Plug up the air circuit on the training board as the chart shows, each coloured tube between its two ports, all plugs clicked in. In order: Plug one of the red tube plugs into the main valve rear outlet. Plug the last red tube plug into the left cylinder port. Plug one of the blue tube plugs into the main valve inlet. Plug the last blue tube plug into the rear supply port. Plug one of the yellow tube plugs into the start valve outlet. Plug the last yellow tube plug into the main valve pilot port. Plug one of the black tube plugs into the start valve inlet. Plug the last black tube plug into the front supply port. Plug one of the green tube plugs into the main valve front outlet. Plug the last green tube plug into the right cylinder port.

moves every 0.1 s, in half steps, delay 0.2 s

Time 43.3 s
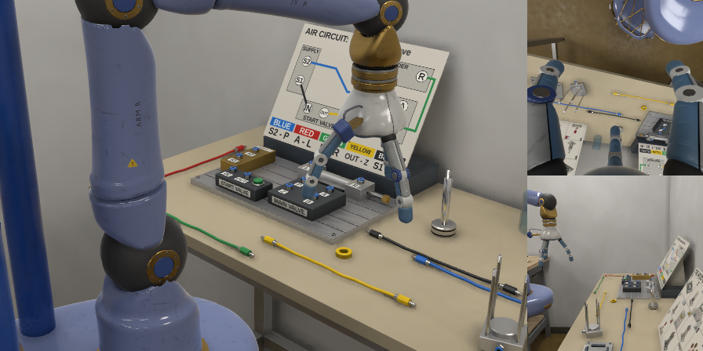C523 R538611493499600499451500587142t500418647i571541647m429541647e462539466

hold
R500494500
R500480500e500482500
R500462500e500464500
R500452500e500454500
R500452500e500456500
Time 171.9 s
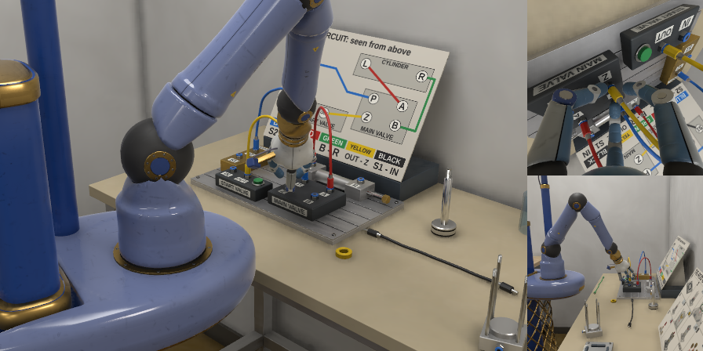C523 R515663626496583555502445583026t500479646i518510647m481510646e513546541

R505454441481528503500
R508468433475538505500
R509478437473542505500
R510482441472544508500
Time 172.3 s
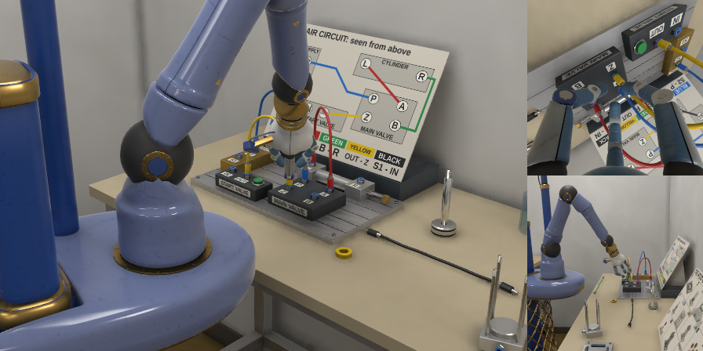C523 R516654616503588547514453587026t500479646i518510647m482510646e493534539

R510486441472546511500
R512488440472546511500
R516492442472546513500
R520496446473546515500
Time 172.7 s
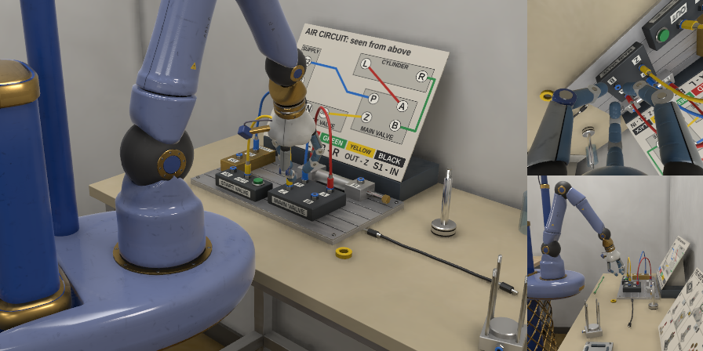C523 R518651603509595528544471585026t500479646i518510647m482510646e479530541

R523500454476546518500
R529502460477546520500
R533506464479544521500
R538510470481544521500
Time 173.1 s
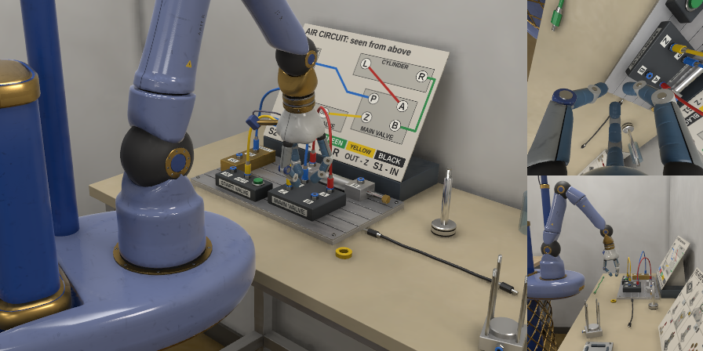C523 R522650592504599510572491569026t500479646i518510647m482510646e481531544

R542512475484544524500
R543514479485544526500
R544514484488544526500
R549514487491544526500
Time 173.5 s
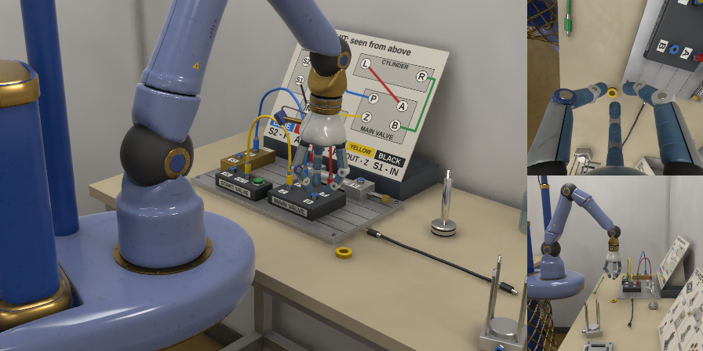C523 R530652585488599498590512543026t500479646i518510647m482510646e491536550

R553516489494544526500
R559520489497544527500
R560520493498544528500
R559520495499544527500
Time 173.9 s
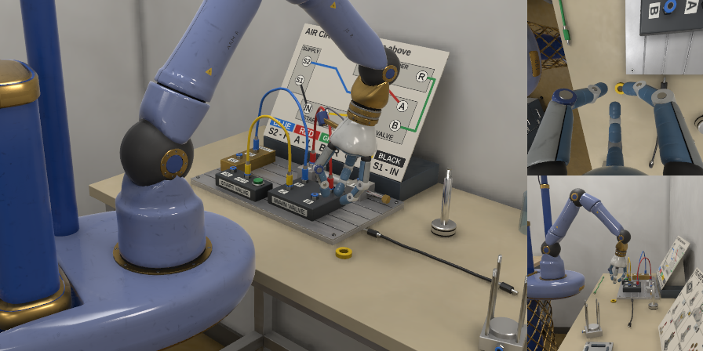C523 R540655582468595499594532511026t500479646i518510647m482510646e506545554

R560522493502544527500
R559522492505544527500
R562522492509544526500
R562522492511544525500
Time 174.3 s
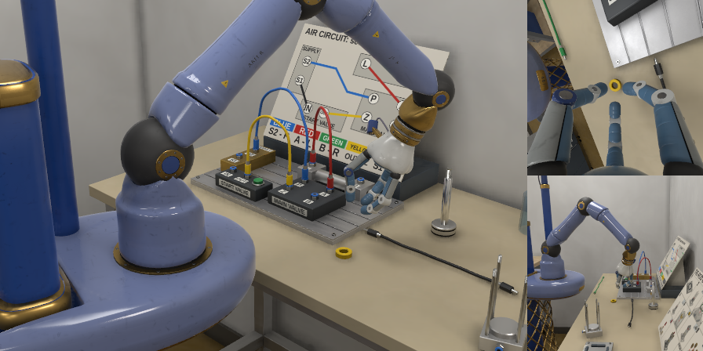C523 R552659582451586511584551482026t500479646i518510647m482510646e522559553

R557524496512544524500
R550526500512542524500
R535526501514540520500
R525528502514536517500
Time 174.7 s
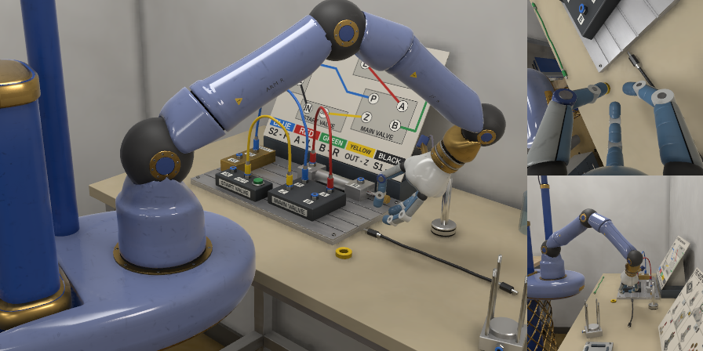C523 R564663581443575534565567463026t500479646i518510647m482510646e534574546

R511528507513530512500
R499530511511524509500
R492526512508518506500
R494520508507512505500
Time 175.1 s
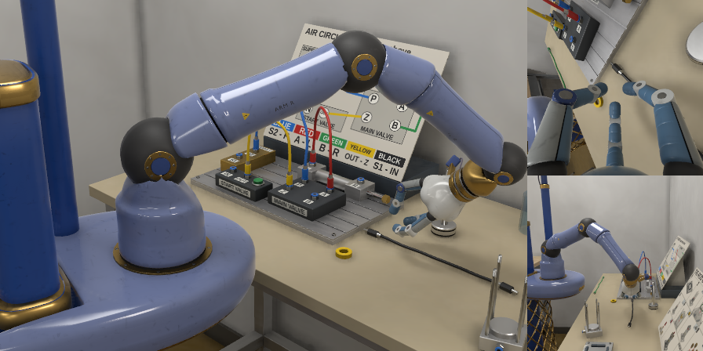C523 R568669583444564553546577456026t500479646i518510647m482510646e539581541

R495510504503506503500
hold
R498500501500502500500
hold
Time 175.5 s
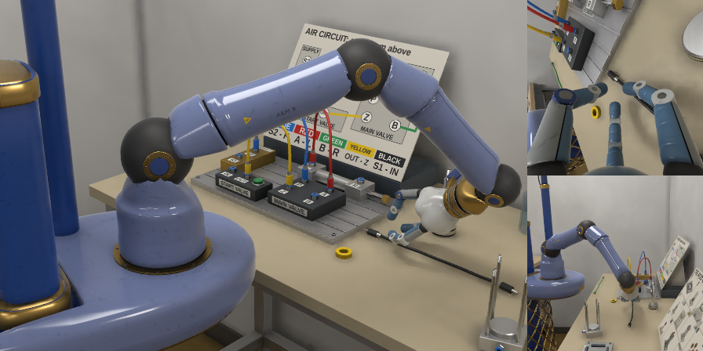C523 R567672584446560559540580455026t500479646i518510647m482510646e539582540

hold
R494504508
R486508515
R477510525
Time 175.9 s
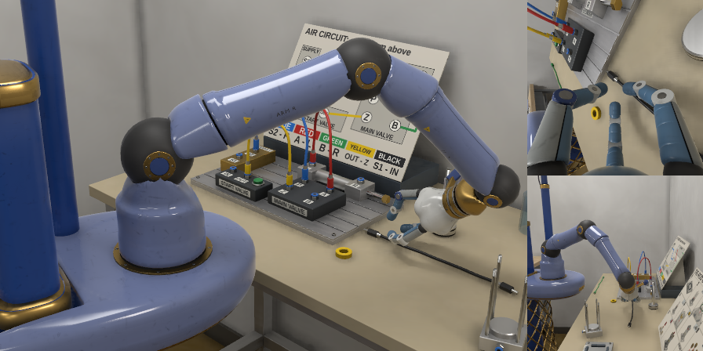C523 R567673584447560560540580455026t500479646i518510647m482510646e539582540

R472512532500502500500
R470512533
R472514526500502500500
R480518520
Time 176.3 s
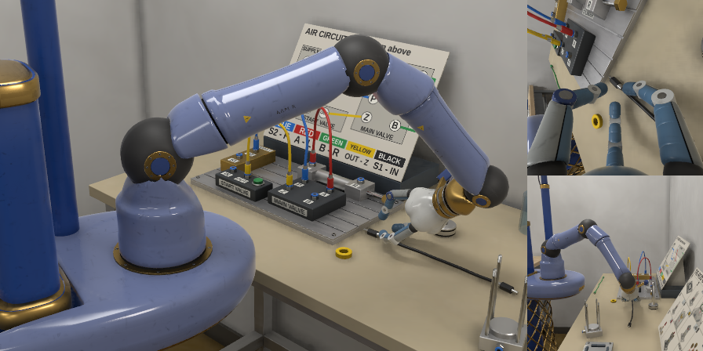C523 R562675590447560560539580455026t500479646i518510647m482510646e538580542

R489522512500502500500
R497520505
R498514501
R498510501m500502501
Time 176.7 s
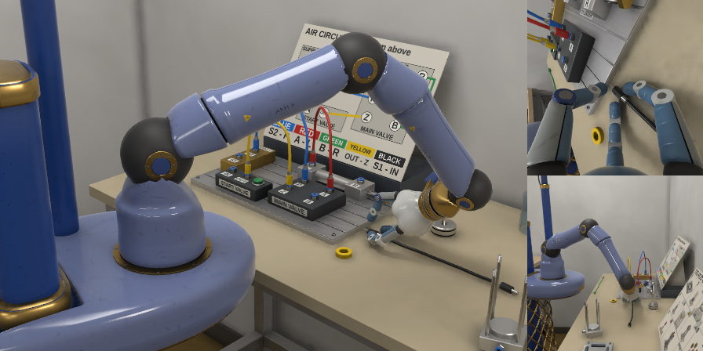C523 R559679594448560561539580455025t500479646i518509646m482509646e538581544

Rt500502500i498502501m501503501
Rt500504500i496502501m503502501
R498506501t500505500i496502501m503502501
Rt500505500i496502501m503502501
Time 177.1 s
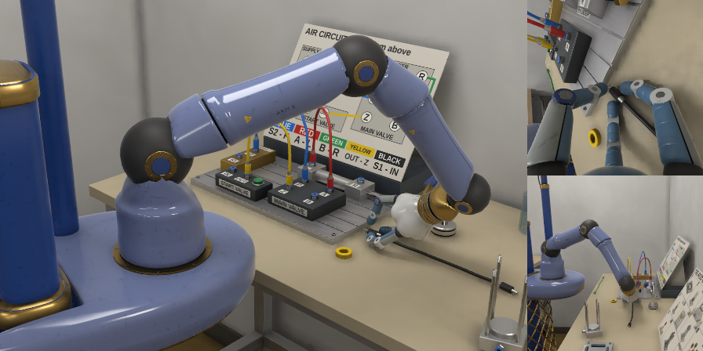C523 R559680594448560561539580455021t500480646i517506646m483506645e538582544

Rt500504500i496501501m503502501
Rt500505500i496501501m504502501
Rt500505500i499503500m500504501
Rt500501499i496502498m503502499
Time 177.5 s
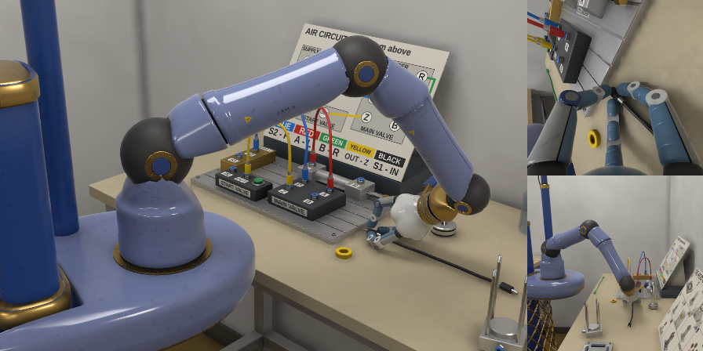C523 R558680594448560561539580455012t500486646i513504646m486504646e538582544

Rt500503497i491499496m508500497
Rt500507495i486496493m513496494
Rt500508495i485495492m514496493
Rt500507497
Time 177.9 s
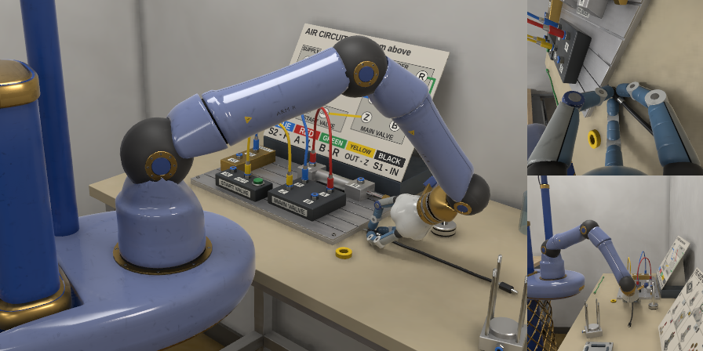C523 R558680594448560561539580455008t500490645i512503645m487504645e538582544

Rt500506498
Rt500505498m514497493
hold
R500500500499500498500
R497484500496500495500
R494462502495500494500
R487432506489500491500
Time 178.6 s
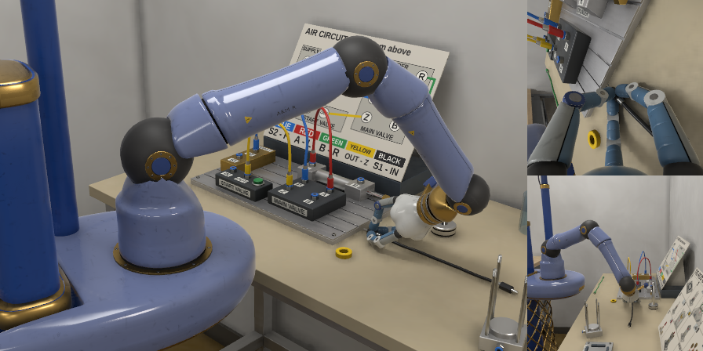C523 R558680594448560561539580454006t500492644i511503645m487503645e538580544

R481412511485498489500
R476390515483498486500e426396524
R475378516481498484500m515496493e410394521
R470370515480498483500t500504498
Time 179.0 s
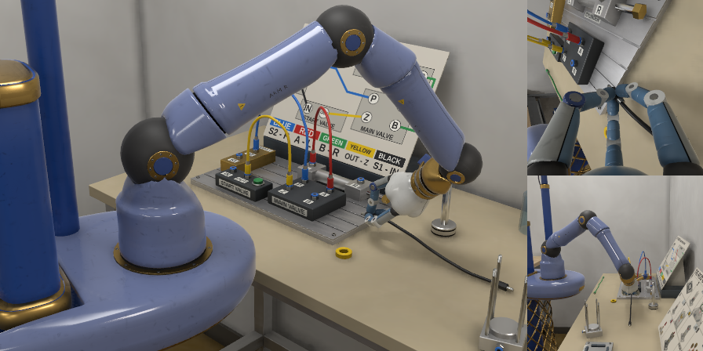C523 R555666595453569555545573448006t500492644i511503645m487504645e527562547

R465368514479498484500m515496492
R463370516477496483500
R457378521476496481500
R439390524475498480500i485496492
